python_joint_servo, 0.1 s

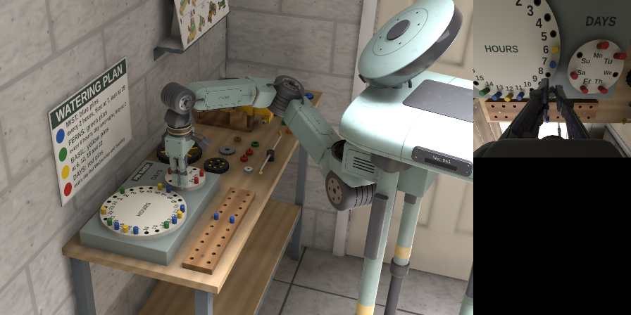R joints 34 107 -74 103 -69 101 -122, 661 160 117, -1 0 -100, 25 -97 0, 11. Torso joints 598. Base. Camera -244 1309 1045, 46 -73 -51, -84 -54 2
arm.servo_j([0.600, 1.865, -1.290, 1.793, -1.208, 1.771, -2.123])
arm.gripper.move(0.011)
torso.move(0.598)
base.move(0.000, 0.000, 0.000)

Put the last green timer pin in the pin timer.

arm.servo_j([0.561, 1.854, -1.322, 1.754, -1.243, 1.751, -2.136])
arm.gripper.move(0.000)
